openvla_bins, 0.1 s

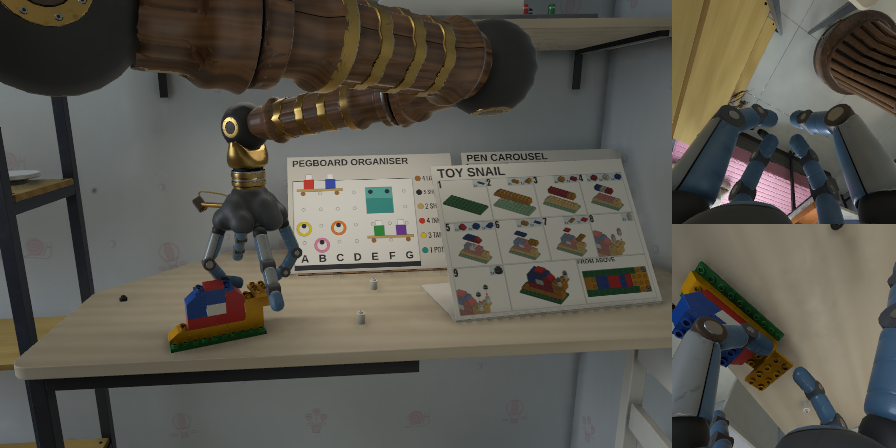R -148 110 882, 2 97 23, 92 -11 38, 41, tips 0 -31 162, 145 0 159, 0 30 163, -145 0 159. L -799 -77 759, 2 97 23, 99 2 -17, 30, tips 0 25 178, 25 0 178, 0 -25 178, -25 0 178. Camera 374, -2 -97 -23

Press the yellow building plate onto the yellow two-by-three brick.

128 126 128 128 128 128 54 128 128 128 127 128 128 128 128 128 128 128 128 128 128 128 128 128 128 39 128 128 128 128 128 128 128 128 128 128 128 128
